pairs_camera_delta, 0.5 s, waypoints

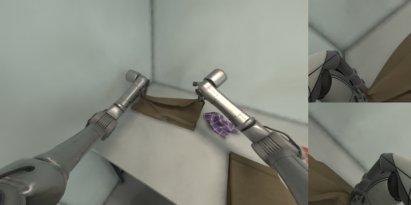R 305 -30 760, 1 75 66, 27 -64 72, 0, tips 17 41 135, 23 57 136, 6 58 135, -11 52 132. L -81 -68 914, -5 73 68, -40 61 -69, 0, tips 17 -40 135, 24 -57 136, 5 -56 136, -11 -51 132. Base. Head 9 40. Camera 1412, 0 -76 -65

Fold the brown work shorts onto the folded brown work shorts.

R: position x=+11 y=+10 z=+40 rotation rx=-3.1 ry=+2.4 rz=+3.9 thumb thumb_x=+4 thumb_y=+35 thumb_z=-16 index index_x=-2 index_y=-21 index_z=-9 middle middle_x=+0 middle_y=-9 middle_z=-5 ring ring_x=+0 ring_y=+0 ring_z=+0 | L: position x=+0 y=+6 z=+12 rotation rx=-1.3 ry=+0.2 rz=+1.0 thumb thumb_x=+4 thumb_y=-34 thumb_z=-16 index index_x=-3 index_y=+19 index_z=-9 middle middle_x=+0 middle_y=+10 middle_z=-5 ring ring_x=+0 ring_y=+0 ring_z=+0 | head pan=+0.1 tilt=+0.1
